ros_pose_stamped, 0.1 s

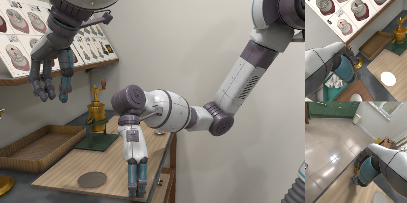R 535 43 32, 0 0 -100, -11 99 0, 44, tips 21 26 153, 30 90 154, 6 91 154. L 738 65 304, 0 0 -100, -89 46 0, 30, tips 21 -32 153, 30 -83 155, 5 -83 154. Base. Camera 476 667 433, 2 -97 -24, -100 -2 0
right_pose: {position: {x: 0.5350, y: 0.0434, z: 0.0324}, orientation: {x: -0.057, y: 0.998, z: -0.001, w: 0.000}}
right_gripper: {position: 0.0436}
right_thumb: {thumb_x: 0.0214, thumb_y: 0.0262, thumb_z: 0.1528}
right_index: {index_x: 0.0299, index_y: 0.0897, index_z: 0.1545}
right_middle: {middle_x: 0.0058, middle_y: 0.0908, middle_z: 0.1543}
left_pose: {position: {x: 0.7379, y: 0.0647, z: 0.3038}, orientation: {x: -0.520, y: 0.854, z: -0.002, w: 0.001}}
left_gripper: {position: 0.0304}
left_thumb: {thumb_x: 0.0212, thumb_y: -0.0323, thumb_z: 0.1533}
left_index: {index_x: 0.0298, index_y: -0.0831, index_z: 0.1547}
left_middle: {middle_x: 0.0053, middle_y: -0.0832, middle_z: 0.1543}
base: {forward: 0.0000, left: 0.0000, turn_left: 0.000}

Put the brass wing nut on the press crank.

right_pose: {position: {x: 0.5351, y: 0.0434, z: 0.0323}, orientation: {x: -0.057, y: 0.998, z: -0.001, w: 0.001}}
right_gripper: {position: 0.0358}
right_thumb: {thumb_x: 0.0214, thumb_y: 0.0297, thumb_z: 0.1529}
right_index: {index_x: 0.0299, index_y: 0.0845, index_z: 0.1545}
right_middle: {middle_x: 0.0058, middle_y: 0.0860, middle_z: 0.1544}
left_gripper: {position: 0.0302}
left_thumb: {thumb_x: 0.0213, thumb_y: -0.0322, thumb_z: 0.1533}
left_index: {index_x: 0.0298, index_y: -0.0828, index_z: 0.1549}
left_middle: {middle_x: 0.0054, middle_y: -0.0827, middle_z: 0.1542}
base: {forward: 0.0001, left: 0.0001, turn_left: 0.000}
